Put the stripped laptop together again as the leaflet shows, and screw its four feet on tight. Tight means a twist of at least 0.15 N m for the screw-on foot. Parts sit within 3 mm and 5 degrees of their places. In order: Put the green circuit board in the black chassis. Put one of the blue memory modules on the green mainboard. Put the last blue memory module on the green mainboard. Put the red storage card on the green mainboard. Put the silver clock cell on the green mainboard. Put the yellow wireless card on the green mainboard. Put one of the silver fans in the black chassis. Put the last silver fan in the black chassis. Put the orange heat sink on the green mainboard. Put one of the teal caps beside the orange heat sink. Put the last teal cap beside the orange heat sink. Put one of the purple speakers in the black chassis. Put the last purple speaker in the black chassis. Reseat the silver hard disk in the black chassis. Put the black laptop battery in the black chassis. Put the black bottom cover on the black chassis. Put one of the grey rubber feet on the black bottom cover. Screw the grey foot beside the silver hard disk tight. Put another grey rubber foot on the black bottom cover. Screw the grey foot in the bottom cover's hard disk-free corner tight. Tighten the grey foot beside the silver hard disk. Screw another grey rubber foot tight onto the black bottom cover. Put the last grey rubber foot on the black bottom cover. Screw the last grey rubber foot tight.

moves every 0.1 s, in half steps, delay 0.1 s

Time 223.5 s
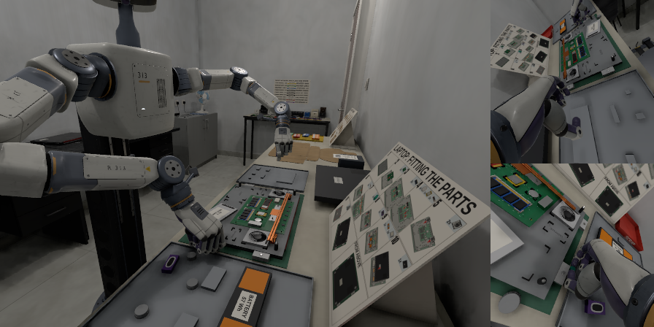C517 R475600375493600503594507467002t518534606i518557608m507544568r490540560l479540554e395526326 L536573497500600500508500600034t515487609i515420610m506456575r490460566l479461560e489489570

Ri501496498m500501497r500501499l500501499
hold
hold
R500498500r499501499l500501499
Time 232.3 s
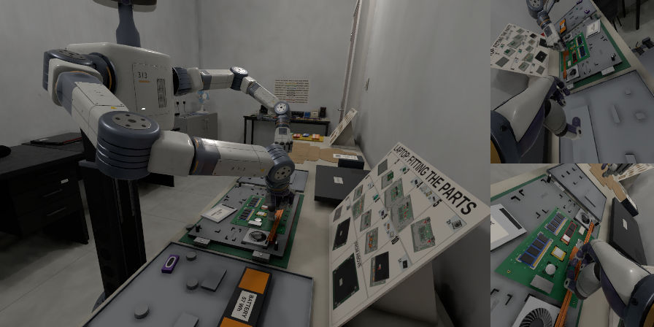C517 R521594407498600492533508594002t519534606i519557608m507545564r490542557l478541552e446526351 L536573497500600500508500600034t515487609i515420610m506456575r490460566l479461560e489489570

R500502500
R498502499
R498502499
R498504499
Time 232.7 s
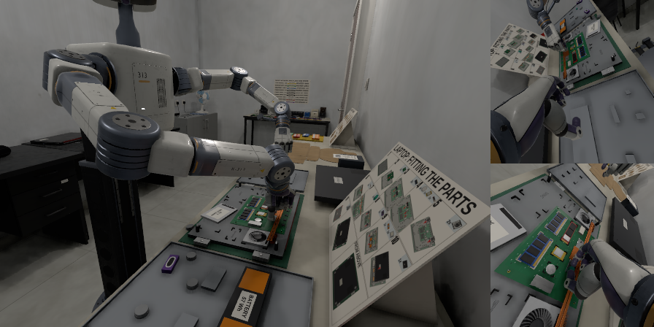C517 R521594407498600492533508594002t518534606i519557608m507545564r490542557l478541552e446526351 L536573497500600500508500600034t515487609i515420610m506456575r490460566l479461560e489489570

hold
hold
R500500500
hold
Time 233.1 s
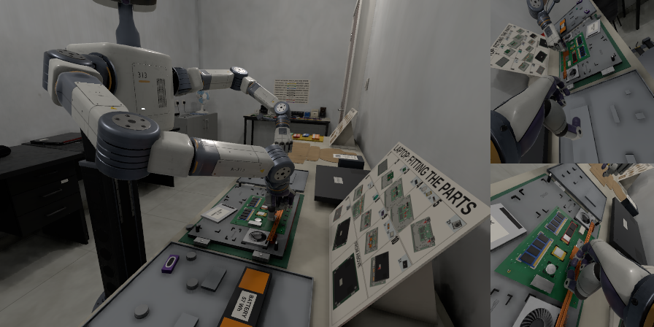C517 R521594407498600492533508594002t518534606i519557608m507545564r490542557l478541552e446526351 L536573497500600500508500600034t515487609i515420610m506456575r490460566l479461560e489489570

hold
hold
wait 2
Rt500502500i500498499
R498500499t499500500i500499500
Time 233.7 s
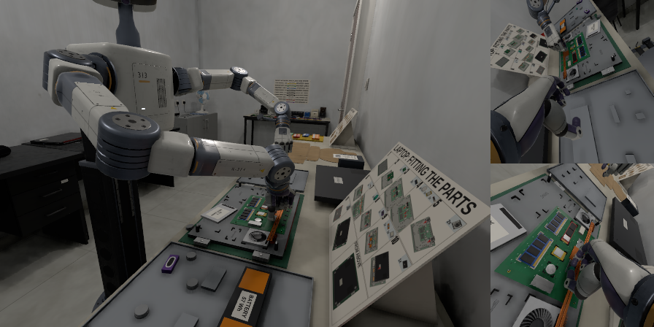C517 R521594407498600492533508594002t518534606i519557608m507545564r490542557l478541552e446526351 L536573497500600500508500600034t515487609i515420610m506456575r490460566l479461560e489489570

Rt500498500i500502500
Rt501495502i500504500
Rt500493501i499508499m500499502r500500502l500500502
Rt500497500i499506500m500499505r500497503l501498503
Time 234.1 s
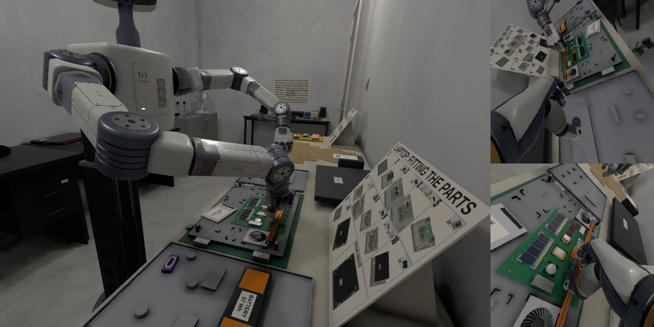C517 R521594406498600492533508594009t519529607i518562608m507544565r490542557l478541552e446526350 L536573497500600500508500600034t515487609i515420610m506456575r490460566l479461560e489489570

Rt499500499m500499507r500498506l500499503
Rm500500506l501498503
R500498500m500500504r500500504l501498503
R500494500m500500503l501499503
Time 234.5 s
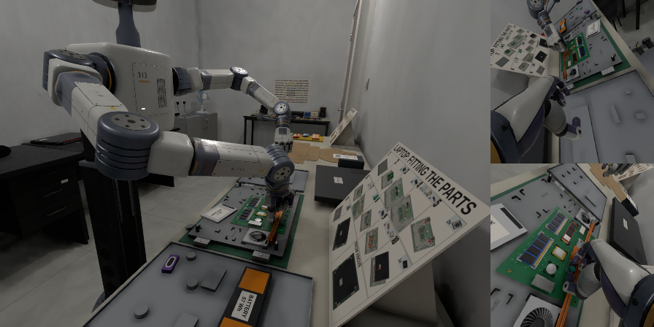C517 R521594406498600492533508594010t518529606i518565608m507543572r490540563l479539557e446526350 L536573497500600500508500600034t515487609i515420610m506456575r490460566l479461560e489489570

R500490500503500500500t500505500i500495500r500500503l500500503
R502490501508500496500
R500492500508500496500i501495500
Rt500502500i501495500
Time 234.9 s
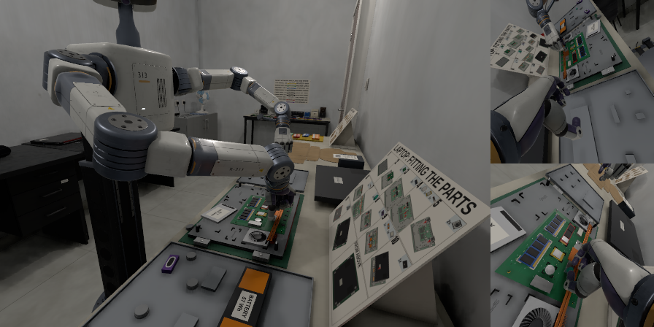C517 R521592407500600496533504594003t518533607i518560608m507543574r490540566l479539559e445526349 L536573497500600500508500600034t515487609i515420610m506456575r490460566l479461560e489489570

R500500500503500500500
Rt500502500
Rt500502500
Rt500503500
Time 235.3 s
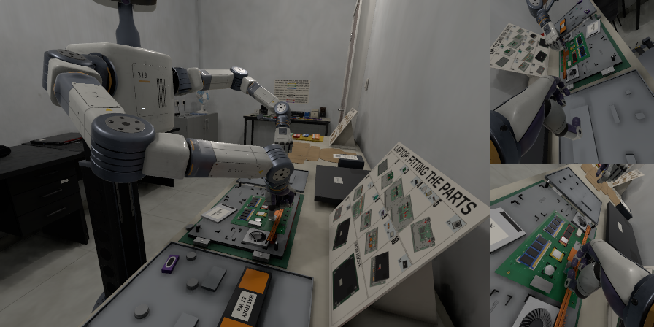C517 R521592407500600498533502594000t518536607i519557608m507543574r490540566l479539560e444526349 L536573497500600500508500600034t515487609i515420610m506456575r490460566l479461560e489489570

R500502500t500500499i500498499r500500499
R500504500t500501498i500496498m500500497r500500497l500500498
R500506500t500500499i500499499m499500500r500500499l500501500
Rt500503499i500498499m500500499r500500499l500501499
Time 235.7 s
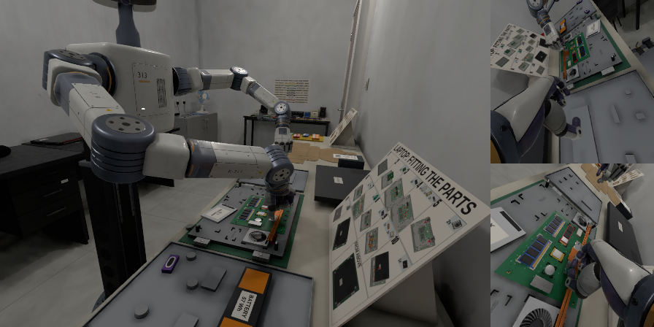C517 R521593407500600498533502594000t518537605i519554607m506543572r490540564l479539558e444527349 L536573497500600500508500600034t515487609i515420610m506456575r490460566l479461560e489489570

R500504497t500501501i500502501m500500502r500500502l500500501
R500504497t500500501
R501504498
R501506498
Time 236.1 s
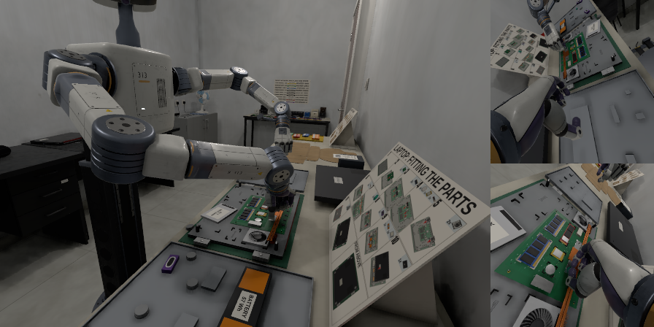C517 R521593406500600498533502594000t518539605i519555607m506543574r490540566l478539559e444527350 L536573497500600500508500600034t515487609i515420610m506456575r490460566l479461560e489489570

R501508498i499502502
R500508500t500498502
R498510499i499503502
R498512499
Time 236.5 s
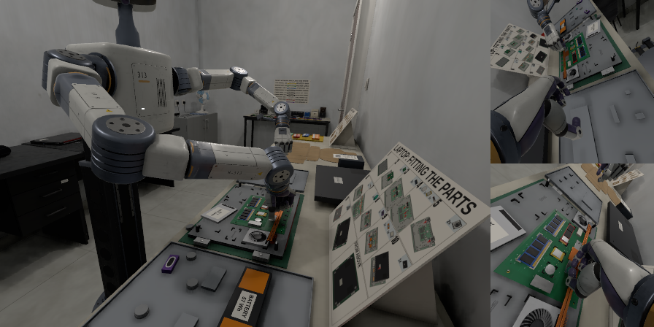C517 R521593407500600498533502594000t518539605i519555607m506543574r490540566l478539559e444527350 L536573497500600500508500600034t515487609i515420610m506456575r490460566l479461560e489489570

R500514497i499503502
Ri499503503
R501514498t500497503
Ri499504503
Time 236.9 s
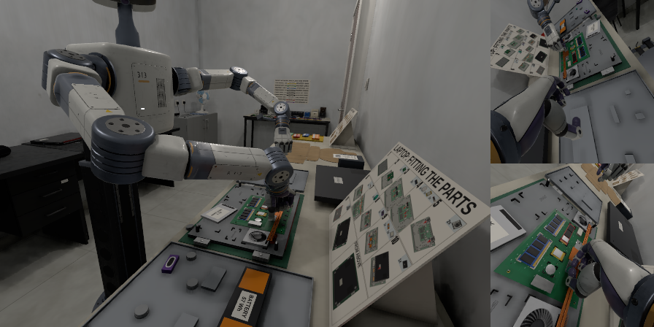C517 R521593407500600498533502594000t518539605i519555607m506543574r490540566l478539559e444528350 L536573497500600500508500600034t515487609i515420610m506456575r490460566l479461560e489489570

R501502498t499497503
Ri498504504
Rt499497503
Ri500499499
